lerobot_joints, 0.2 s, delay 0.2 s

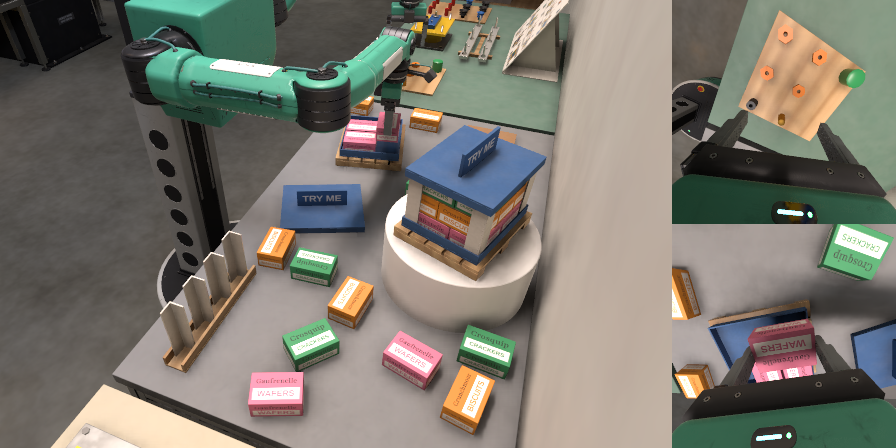R joints 93 5 -94 94 -86 86 -104, 500 105 118, -1 1 -100, 22 -98 -1, 84. L joints 100 99 -95 110 90 -95 -58, 397 597 141, -1 1 -100, 94 34 0, 103. Torso joints 587. Base. Camera 813 -1029 778, -29 70 -66, 92 38 0
{"right_j1.pos": 93.4, "right_j2.pos": 5.3, "right_j3.pos": -93.5, "right_j4.pos": 94.1, "right_j5.pos": -86.3, "right_j6.pos": 86.1, "right_j7.pos": -104.2, "right_grip.pos": 77, "left_j1.pos": 99.9, "left_j2.pos": 98.7, "left_j3.pos": -94.9, "left_j4.pos": 110.4, "left_j5.pos": 89.8, "left_j6.pos": -95.5, "left_j7.pos": -58.4, "left_grip.pos": 94, "t1.pos": 587.3, "forward.pos": 0.0, "left.pos": 0.0, "turn_left.pos": 0.0}

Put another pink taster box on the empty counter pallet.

{"right_j1.pos": 93.4, "right_j2.pos": 4.6, "right_j3.pos": -93.8, "right_j4.pos": 93.2, "right_j5.pos": -86.4, "right_j6.pos": 86.5, "right_j7.pos": -105.1, "right_grip.pos": 70, "left_j1.pos": 99.9, "left_j2.pos": 98.7, "left_j3.pos": -94.9, "left_j4.pos": 110.3, "left_j5.pos": 89.8, "left_j6.pos": -95.5, "left_j7.pos": -58.5, "left_grip.pos": 94, "t1.pos": 587.3, "forward.pos": 0.0, "left.pos": 0.0, "turn_left.pos": 0.0}
